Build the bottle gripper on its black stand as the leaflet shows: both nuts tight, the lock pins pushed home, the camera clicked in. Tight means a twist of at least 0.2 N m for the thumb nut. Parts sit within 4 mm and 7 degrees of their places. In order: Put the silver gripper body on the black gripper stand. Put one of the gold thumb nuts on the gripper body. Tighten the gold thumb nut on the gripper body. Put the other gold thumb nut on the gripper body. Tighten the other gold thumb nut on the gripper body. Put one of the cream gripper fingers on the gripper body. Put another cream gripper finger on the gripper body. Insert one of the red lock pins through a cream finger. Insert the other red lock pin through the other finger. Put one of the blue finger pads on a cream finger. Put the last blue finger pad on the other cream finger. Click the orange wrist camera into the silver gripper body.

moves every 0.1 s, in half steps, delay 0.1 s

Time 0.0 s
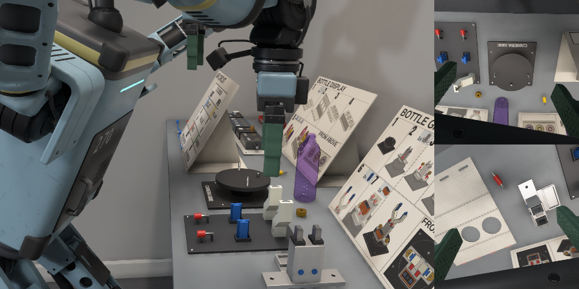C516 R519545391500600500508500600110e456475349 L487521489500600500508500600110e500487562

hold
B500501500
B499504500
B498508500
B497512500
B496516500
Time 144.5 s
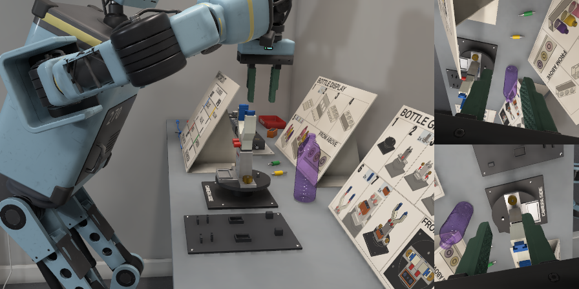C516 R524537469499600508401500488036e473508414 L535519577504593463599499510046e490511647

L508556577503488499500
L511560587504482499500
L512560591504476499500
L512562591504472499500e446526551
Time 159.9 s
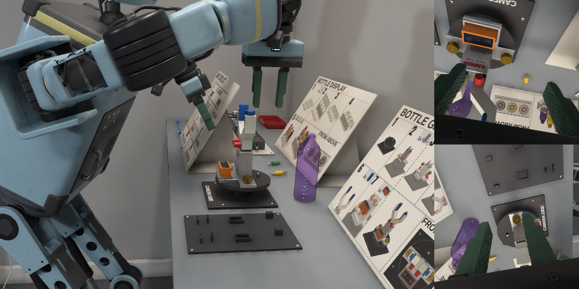C516 R526536453499600508401500488036e474508399 L497560509545589505488500599090e505498574

hold
hold
hold
hold
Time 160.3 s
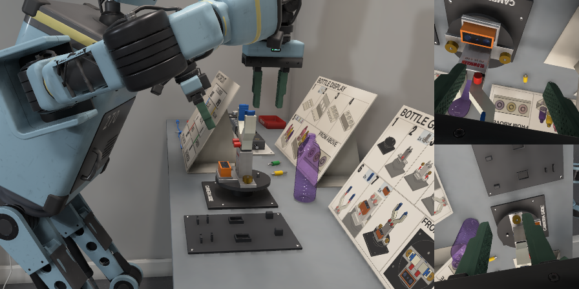C516 R526536453499600508401500488036e474508399 L497560509545589506488500599090e505498574

hold
hold
hold
hold
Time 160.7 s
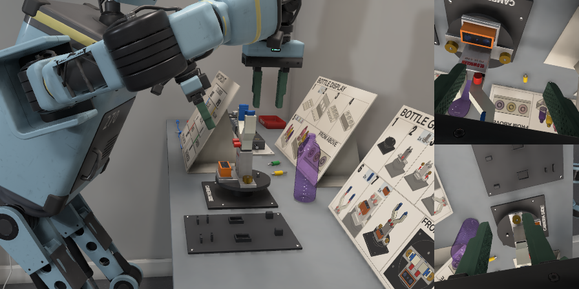C516 R526537453499600508401500488036e474508399 L497560509545589506488499599090e505498574

done
